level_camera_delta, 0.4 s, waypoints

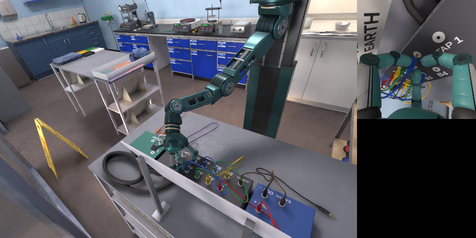R -46 604 472, 25 92 -32, 51 15 85, 22, tips 0 -19 136, 17 10 136, -17 10 136. Base. Camera 1503, -7 60 79, 99 12 0

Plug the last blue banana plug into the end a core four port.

R503498493531494526501t500500500i500500500m500500500 B500500500
